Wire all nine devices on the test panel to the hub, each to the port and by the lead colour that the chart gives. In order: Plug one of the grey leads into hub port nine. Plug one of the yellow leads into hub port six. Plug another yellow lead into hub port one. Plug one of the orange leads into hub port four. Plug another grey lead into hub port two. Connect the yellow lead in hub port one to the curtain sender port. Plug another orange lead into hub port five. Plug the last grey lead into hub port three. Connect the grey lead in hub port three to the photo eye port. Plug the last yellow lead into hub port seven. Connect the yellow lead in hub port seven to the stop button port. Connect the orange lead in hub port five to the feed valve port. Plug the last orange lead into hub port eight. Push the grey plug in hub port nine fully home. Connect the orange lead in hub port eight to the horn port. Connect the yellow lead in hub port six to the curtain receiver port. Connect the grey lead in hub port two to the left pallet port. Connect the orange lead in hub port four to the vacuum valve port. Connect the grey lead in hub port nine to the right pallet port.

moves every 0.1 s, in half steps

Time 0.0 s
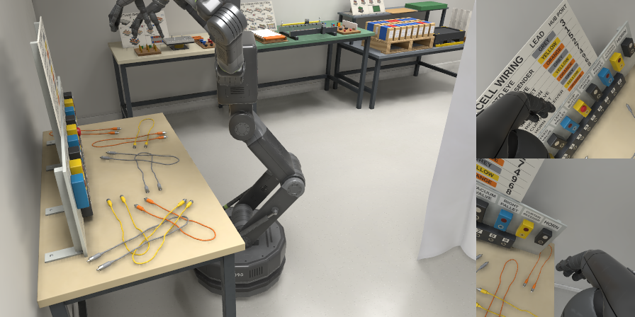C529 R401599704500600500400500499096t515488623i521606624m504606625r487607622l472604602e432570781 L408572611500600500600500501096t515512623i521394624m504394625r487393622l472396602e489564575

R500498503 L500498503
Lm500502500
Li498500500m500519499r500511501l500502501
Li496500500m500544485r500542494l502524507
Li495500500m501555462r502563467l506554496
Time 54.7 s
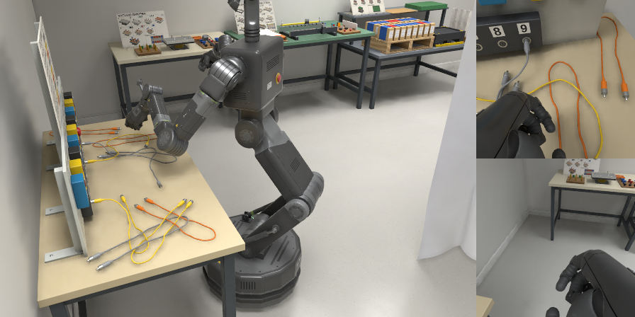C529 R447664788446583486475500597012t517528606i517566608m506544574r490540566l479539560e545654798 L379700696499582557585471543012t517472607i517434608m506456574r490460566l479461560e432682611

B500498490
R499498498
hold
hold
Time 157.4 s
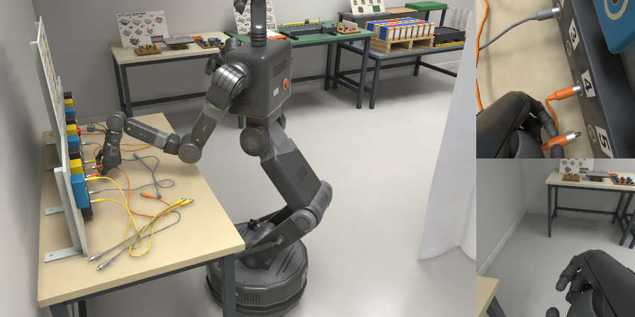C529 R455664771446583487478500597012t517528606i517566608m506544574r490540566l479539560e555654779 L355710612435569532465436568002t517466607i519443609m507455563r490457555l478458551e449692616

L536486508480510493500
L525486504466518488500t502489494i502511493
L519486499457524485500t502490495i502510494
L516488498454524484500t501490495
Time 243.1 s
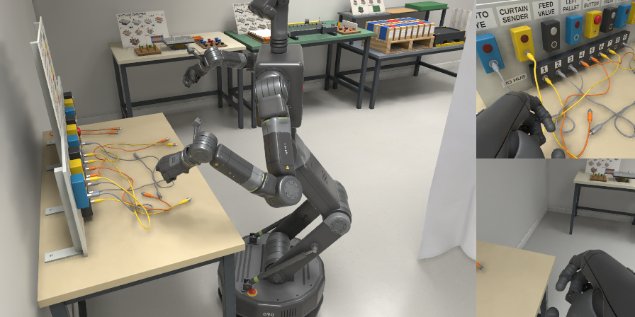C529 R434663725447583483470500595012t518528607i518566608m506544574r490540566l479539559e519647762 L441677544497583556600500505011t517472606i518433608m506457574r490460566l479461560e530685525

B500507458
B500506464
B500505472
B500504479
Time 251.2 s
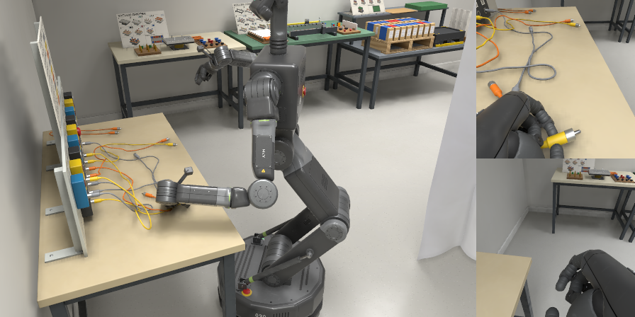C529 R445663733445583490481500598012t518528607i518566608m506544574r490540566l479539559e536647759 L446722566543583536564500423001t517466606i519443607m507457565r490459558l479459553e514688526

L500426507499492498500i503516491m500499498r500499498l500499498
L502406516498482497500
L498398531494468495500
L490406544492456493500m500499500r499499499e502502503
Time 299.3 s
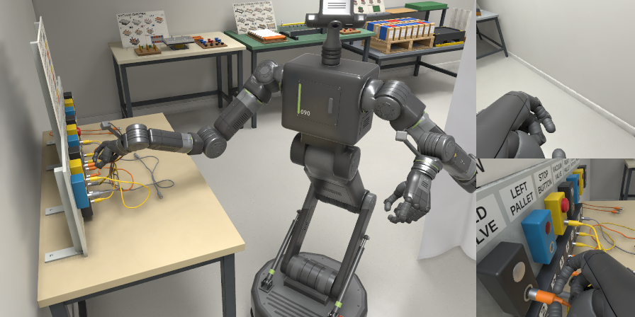C529 R370680564435572474462499593001t516536607i520560607m506545564r490543557l479542551e470675596 L590664463444582505511501599011t517472607i517434608m507457574r490459566l479460559e674669523

R485500496500502500500
R485502496
R486502498
R488502497
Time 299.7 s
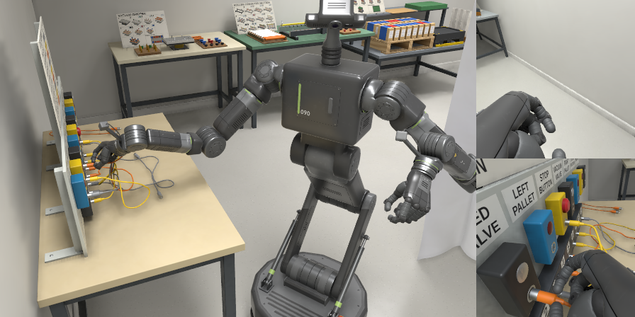C529 R369680564435572475463499593001t515536606i521560608m506545564r490543557l479542551e469674595 L590664463444582505511501599011t517472607i517434608m507457574r490459566l479460559e674669523

hold
hold
hold
R494502499
R498502501
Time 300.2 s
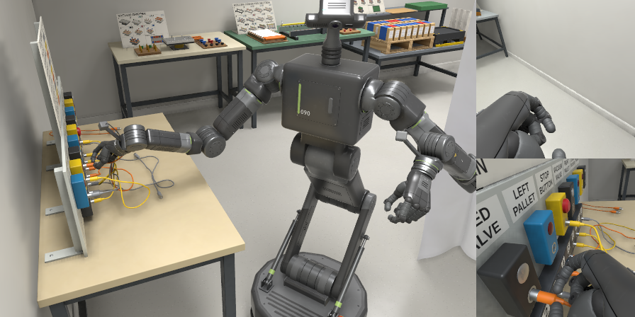C529 R369680564435572475463499593001t515536606i521560608m506545564r490543557l479542551e469674595 L590664463444582505511501599011t517472607i517434608m507457574r490459566l479460559e674669523

R501502502
R504502502m500501499r500501499
Rt504511493i500489493m500500502r500500501l500500501
R500500500t502501499i498497497m500499507r500500504l500499503
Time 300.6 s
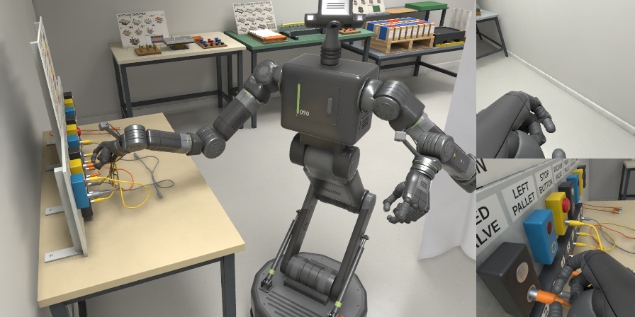C529 R369680564435572475463499593001t516536606i521560608m506545563r490543556l479542551e469675596 L590664463444583505511501599011t517472607i517434608m507457574r490459566l479460559e674669523

Rt502493501i498505500m500499507r500496507l501498507
R500492500t501492501i498507500m500500506r500498507l501498506
R510476503t501492501i498507501m500500505l500499504
R522458506499500498500t500497499r500500502
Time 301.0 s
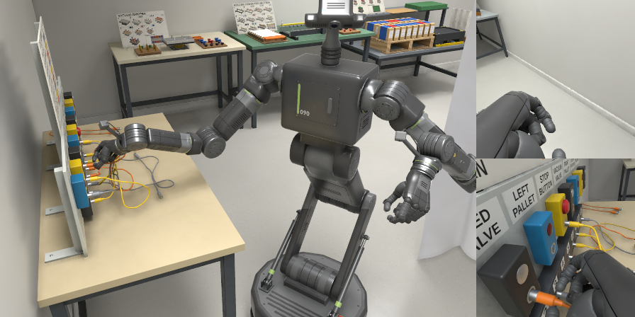C529 R370678564435572475463499593012t517528607i518566608m506544572r490540564l479539558e469675596 L590664463444583505511501599011t517472607i517434608m507457574r490459566l479460559e674669523

R544442505499500491500r500500502l500500501
R558432495498500484500e495490486
R546436454497498475500i500499500
R524454414495498466500
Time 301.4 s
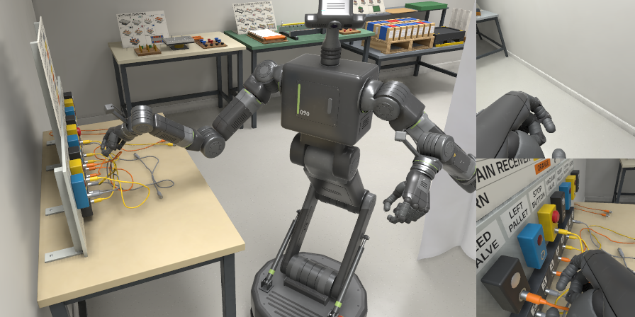C529 R380666561443578473463504593012t517528606i517567608m506544574r490540566l479539559e468672591 L590664463444583505511501599011t517472607i517434608m507457574r490459566l479460559e674669523

R507490401495498466500
R504522413497498472500
R499542448498498484500
R496540478
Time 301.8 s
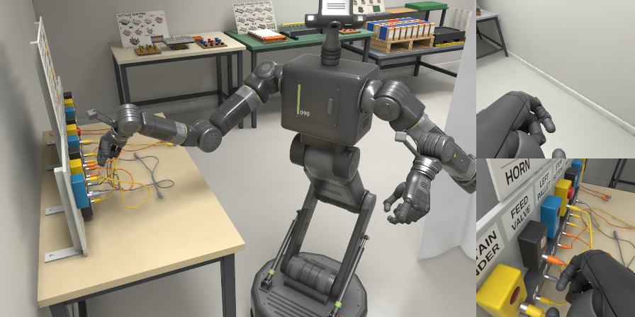C529 R382669544459587471463513592012t517528606i517566608m506544574r490540566l479539559e467659578 L590664463444583505511501599011t517472607i517434608m507457574r490459566l479460559e674669523

R495526496499500498500
hold
hold
hold
hold
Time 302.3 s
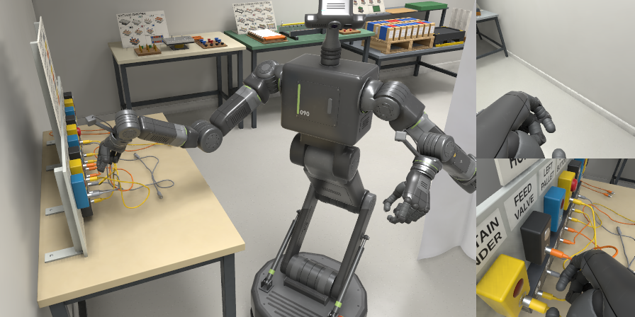C529 R381672543460587471464514592012t517528606i517566608m506544574r490540566l479539559e467660577 L590664463444583505511501599011t517472607i517434608m507457574r490459566l479460559e674669523

R500506500497500502500
R499514498496502505500
R496522495498504507500
R492524493498504507500
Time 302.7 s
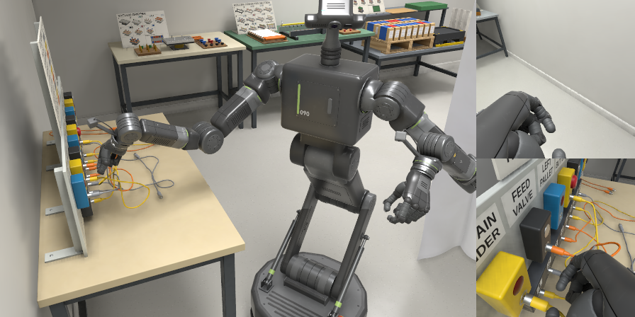C529 R381675542457585470464515592012t517528606i517566608m506544574r490540566l479539559e468661578 L590664463444583505511501599011t517472607i517434608m507457574r490459566l479460559e674669523

R490526493
R487526492500500503500
R487522492
R491518494
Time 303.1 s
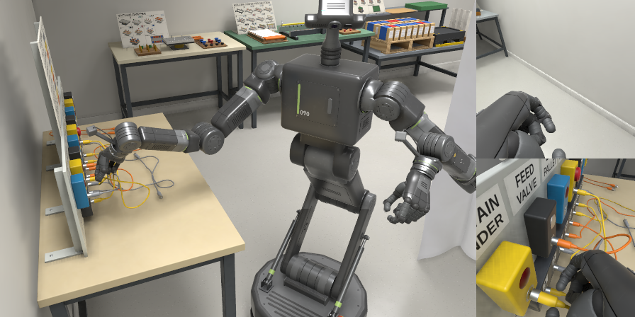C529 R378681541455584470465514593012t517528606i517566608m506544574r490540566l479539559e468661577 L590664463444583505511501599011t517472607i517434608m507457574r490459566l479460559e674669523

R495510496
R496504498
hold
hold
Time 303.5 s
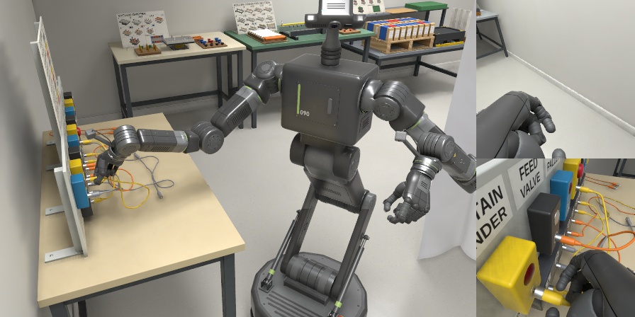C529 R377682540455584470465514592012t517528606i517566608m506544574r490540566l479539559e468661577 L590664463444583505511501599011t517472607i517434608m507457574r490459566l479460559e674669523

hold
Rt500505500i501495500
hold
Ri500495500
Ri500495500
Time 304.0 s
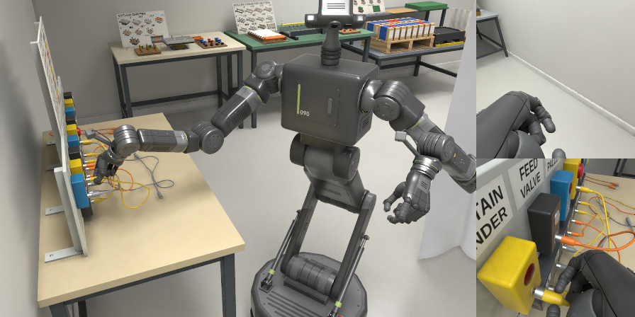C529 R377682540455584470465514592006t517532606i518561608m506544574r490540566l479539559e468661577 L590664463444583505511501599011t517472607i517434608m507457574r490459566l479460559e674669523

Rt500498500i500495500
Ri500499500
Rt500505498i501494497m500500499r500500499l500500499
R500500500t501513495i502488493m500500497r500500497l500500497
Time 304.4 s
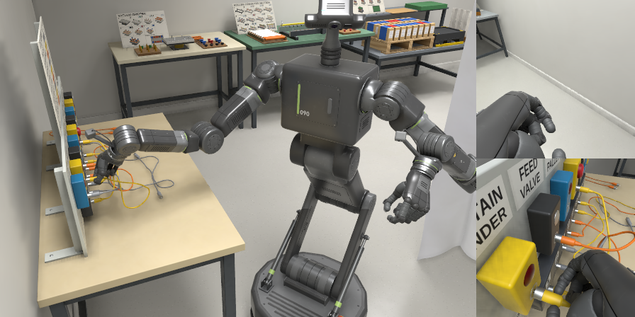C529 R377682540455584470465514592005t517531606i518559608m506544574r490540566l479539559e468661577 L590664463444583505511501599011t517472607i517434608m507457574r490459566l479460559e674669523

Rt502517492i503484490l501500497
Rm500500497r500500497
Rt502516492i503484491m500500497r500500497l501501498
Rm500500497l500500498
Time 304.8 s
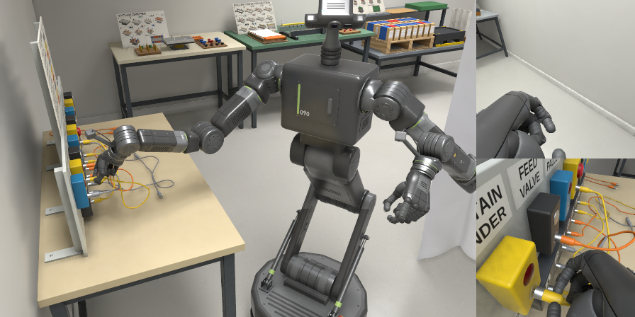C529 R377682540455584470465514593001t518534605i520558608m506544570r490540562l479540556e468661577 L590664463444583505511501599011t517472607i517434608m507457574r490459566l479460559e674669523

Ri502484490m500500497r500500497l500500498
Rm500500497r500500497l500500498
hold
R500498500500500497500m500500497r500501498l500501498
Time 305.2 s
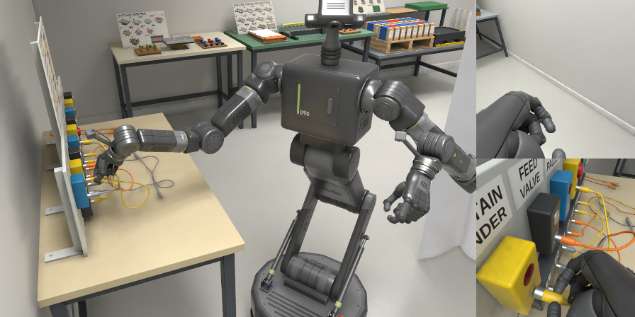C529 R377682540455584470465514593001t518534606i519558608m506544566r490540559l479540553e468661577 L590664463444583505511501599011t517472607i517434608m507457574r490459566l479460559e674669523

R500498500501500492500
R500498500503502488500
R500496500507502485500m500501498r499501498l500501499
R497496500505504489500
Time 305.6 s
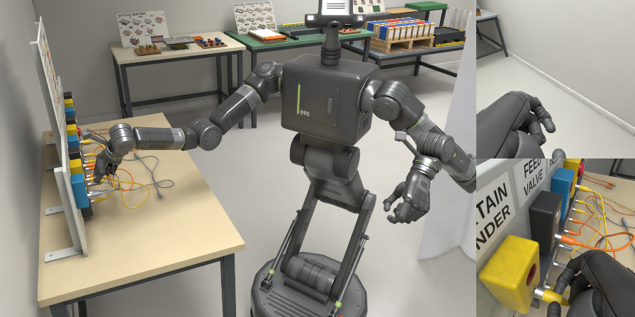C529 R378682540461588472467514593001t518534606i519558608m506544563r490541557l478541552e466656575 L590664463444583505511501599011t517472607i517434608m507457574r490459566l479460559e674669523

R494496499499506498500
R494498499496508505500r500502499
R493498498498506507500
R490500497498504507500
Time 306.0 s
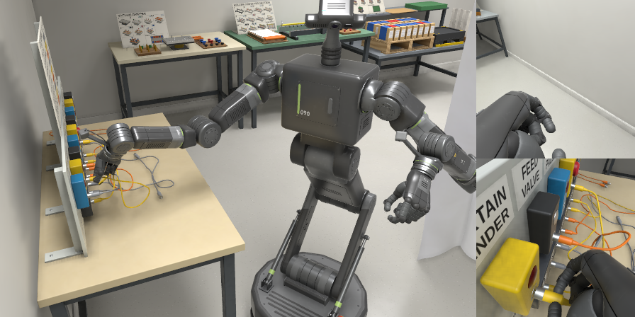C529 R377682540459587474471515595002t517535606i519558608m506545562r490543556l478542551e466654574 L590664463444583505511501599011t517472607i517434608m507457574r490459566l479460559e674669523

R490500497498502507500
R488500497
hold
R488498497
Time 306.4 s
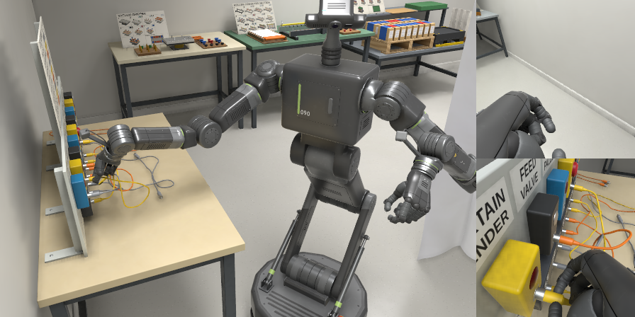C529 R377682539456586473472515595001t516535605i519558608m506545562r490543556l478542551e466654574 L590664463444582505511501599011t517472607i517434608m507457574r490459566l479460559e674669523

R488498497
R488498497
hold
hold
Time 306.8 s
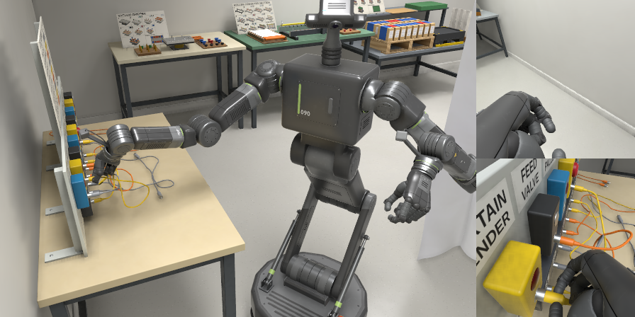C529 R376681539456586473472515595001t515535605i519558608m506545562r490543556l478542551e466653574 L590664463444582505511501599011t517472607i517434608m507457574r490459566l479460559e674669523

hold
Rt505515492i504482489
R488500497
R488502497
R486502495
hold
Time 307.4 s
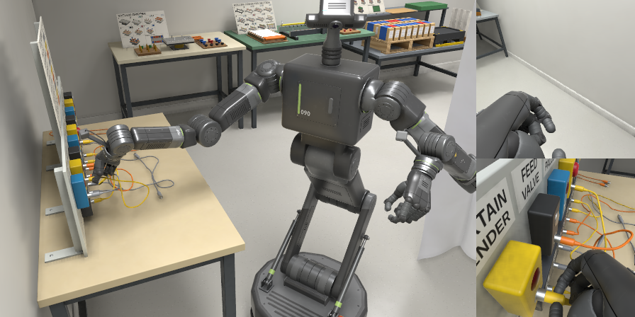C529 R376682539456586473472515595001t516535605i518558608m506545562r490543556l478542551e466653574 L591664463444582505511501599011t517472607i517434608m507457574r490459566l479460559e674669523

R485500496
R484500495t504516492
hold
hold
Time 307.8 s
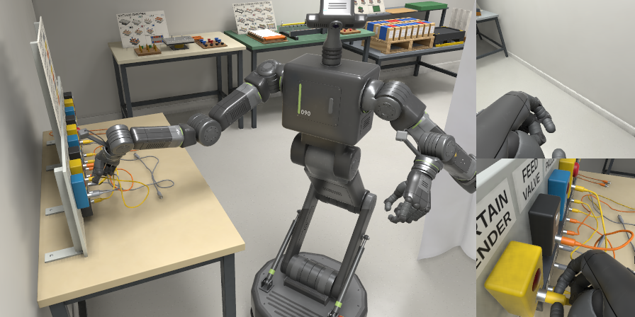C529 R376682539456586473472515595001t514535605i518558608m506545562r490543556l478542551e465652574 L591664463444582505511501599011t517472607i517434608m507457574r490459566l479460559e674669522

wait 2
R486502495
hold
R488504497
hold
R486504495500500500500
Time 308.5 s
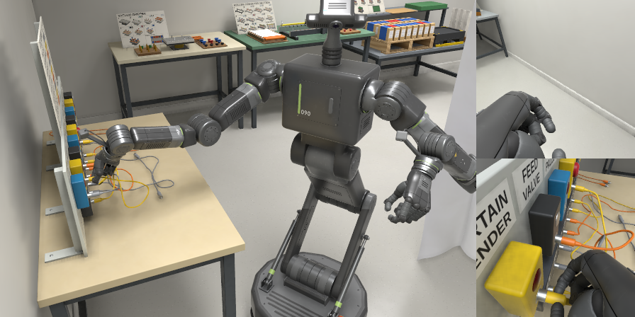C529 R376682539456586473472515595001t514535605i518558608m506545562r490543556l478542551e465652574 L591664463444582505511501599011t517472607i517434608m507457574r490459566l479460559e674669522

hold
hold
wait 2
R488504497
hold
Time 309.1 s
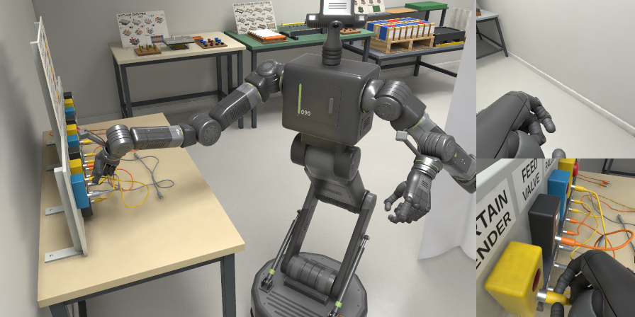C529 R376682539456586473472515595001t514535605i518558608m506545562r490543556l478542551e465652574 L591664463444582505511501599011t517472607i517434608m507457574r490459566l479460559e674669522

R486506498
hold
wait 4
R493504500
R500504503t505515492i503483490
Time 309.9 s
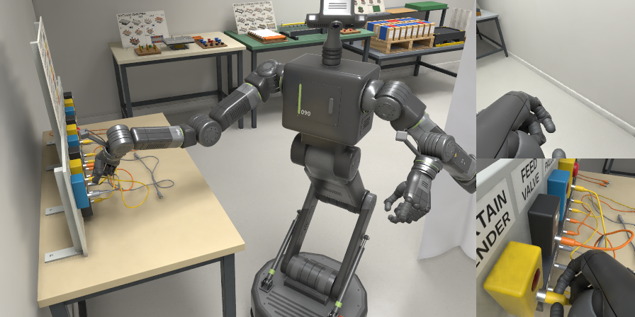C529 R376682539456586473472515595001t515535605i518558608m506545562r490543556l478542551e466653574 L590664463444583505511501599011t517472607i517434608m507457574r490459566l479460559e674669522

R505504504
R512502506
R516502508
R521500509
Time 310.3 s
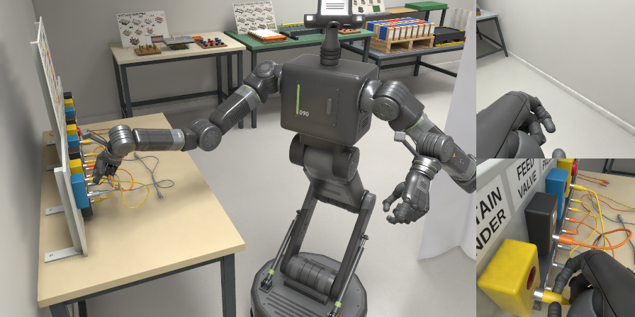C529 R377682540456586473471515595002t517534606i520557608m506545562r490543556l478542551e467657575 L589664463444583505511501599011t517472607i517434608m507457574r490459566l479460559e674669523

R523498511
R520498510
R512496506
hold
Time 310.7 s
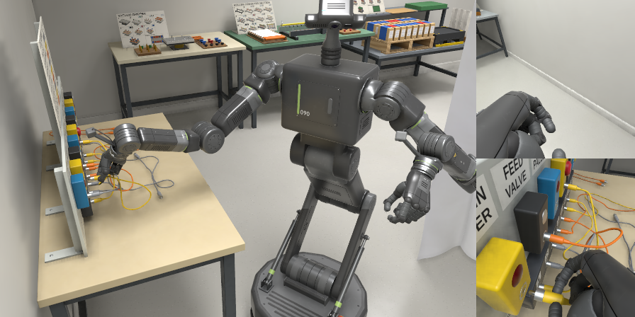C529 R381682541456586473472515595001t516535605i520558608m506545562r490543556l478542551e469660576 L590664463444583505511501599011t517472607i517434608m507457574r490459566l479460559e674669523

hold
hold
hold
hold
R500496503
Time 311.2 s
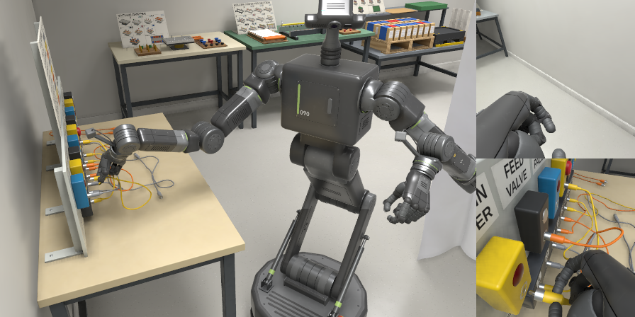C529 R380682541456586473472515595001t516535605i520558608m506545562r490543556l478542551e469660576 L590664463444583505511501599011t517472607i517434608m507457574r490459566l479460559e674669523

hold
hold
hold
R498498501502500496500
R496496501503502490500
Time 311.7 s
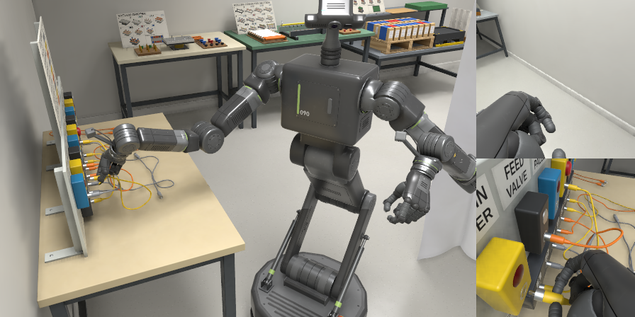C529 R380682541457586474472515595001t516535605i520558608m506545562r490543556l478542551e468659576 L590664463444583505511501599011t517472607i517434608m507457574r490459566l479460559e674669523

R494494499503502490500
R494496499502502493500
R494498499
R493498498
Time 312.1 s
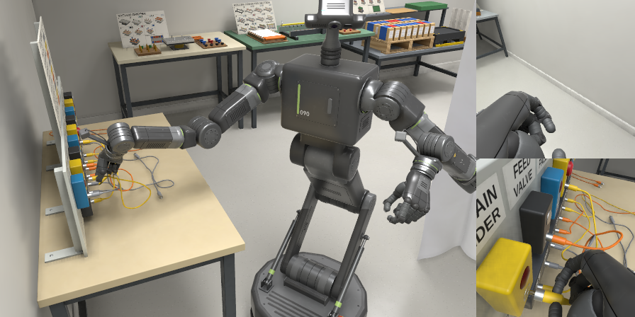C529 R379681541461589476474514595001t516535605i520558608m506545562r490543556l478542551e466654574 L590664463444583505511501599011t517472607i517434608m507457574r490459566l479460559e674669523

R493498498
R493500498498500501500
R492498499498500504500
R492498499498498504500
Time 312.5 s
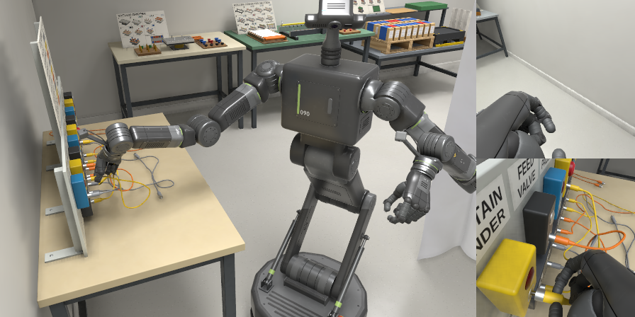C529 R378681540460588476474514595001t516535605i520558608m506545562r490543556l478542551e466652573 L590664463444583505511501599011t517472607i517434608m507457574r490459566l479460559e674669523

R490498497498498504500
R490500497498498504500
R490500497498500507500
R489500495
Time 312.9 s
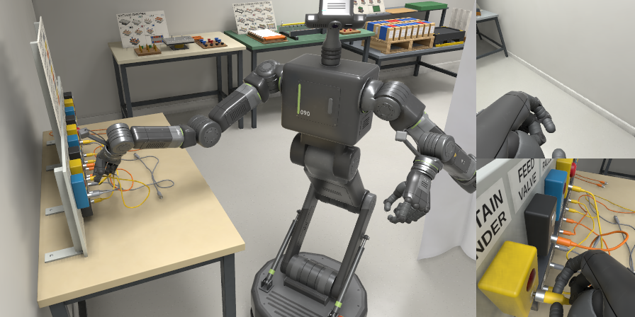C529 R377681540457587474473515595001t515535605i520558608m506545562r490543556l478542551e466654574 L590664463444583505511501599011t517472607i517434608m507457574r490459566l479460559e674669523

R488500494498498504500
R488498494498498504500
R488500494
R488498494
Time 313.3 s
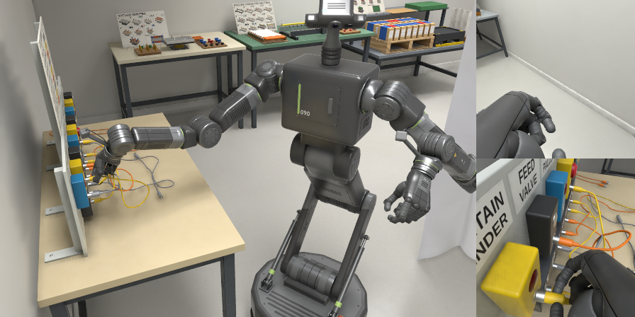C529 R376681540456586474472515595001t515535605i520558608m506545562r490543556l478542551e466654574 L590664463444583505511501599011t517472607i517434608m507457574r490459566l479460559e674669523

hold
R491498494
hold
hold
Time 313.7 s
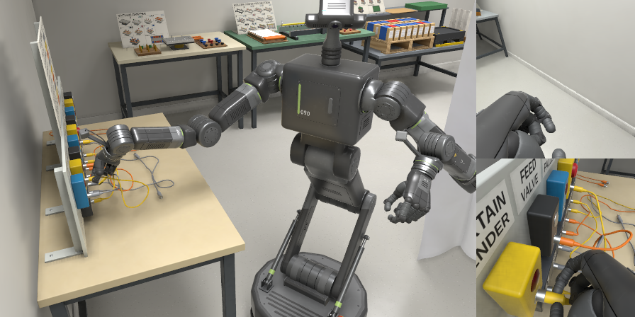C529 R376681540455586474472515595001t515535605i520558608m506545562r490543556l478542551e466653574 L590664463444582505511501599011t517472607i517434608m507457574r490459566l479460559e674669523

Rt504514493
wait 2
R495498496
R500498500
R504498502
R507498502t503511495i501487492
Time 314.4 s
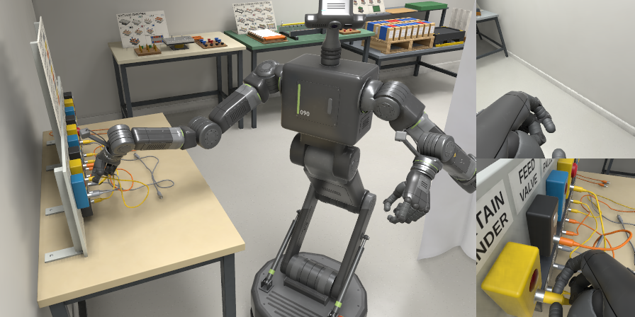C529 R376681540455585473472515595001t516535606i520558608m506545562r490543556l478542551e466655574 L590664463444583505511501599011t517472607i517434608m507457574r490459566l479460559e674669523

R504498502t500504498i500495498
R500498500t499500500i499500500
Rt498499500i498501500
R501494502t499498500i499501499
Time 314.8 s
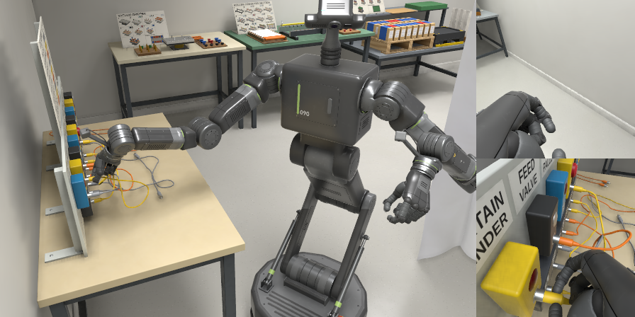C529 R376681540455585473472515595003t515534606i520560610m506545562r490543556l478542551e466655574 L590664463444583505511501599011t517472607i517434608m507457574r490459566l479460559e674669523

R512476506t500497499i500501499
R525458514500498500500t500494500i499506499m500500502r500499501l500499501
R544456523500486500500t501495501i499507499m500499506r500499502l501498503
R559462534501474502500t502497501i499505499m500498507r500498506l501498505e520572545
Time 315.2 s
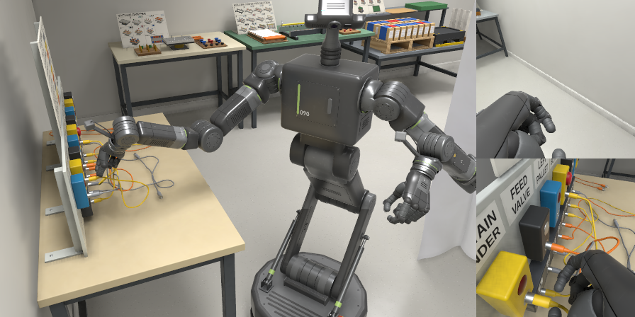C529 R381675542456585471468515594011t515528606i519565608m506544565r490542557l478540552e468660576 L590664463444583505511501599011t517472607i517434608m507457574r490459566l479460559e674669523

R561478540501462502500i499501499m500499507r500499504
R552494541502450503500m500500506r500499506
R541508542502440503500r500499505l500500502
R534514540502436503500r500499503
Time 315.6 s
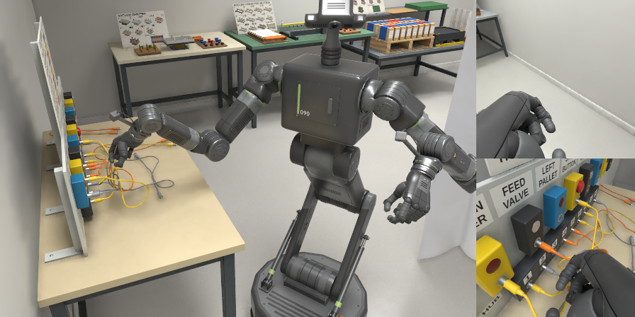C529 R393673549466585459439513578012t517527606i518566607m506543573r490541564l479539556e473676590 L590664463444583505511501599011t517472607i517434608m507457574r490459566l479460559e674669523

R530514538502436503500m500500501r500500502l500500502
R530514535502436503500l500500502e514538587
R530512535500436503500e512530588
R530510538500436503500
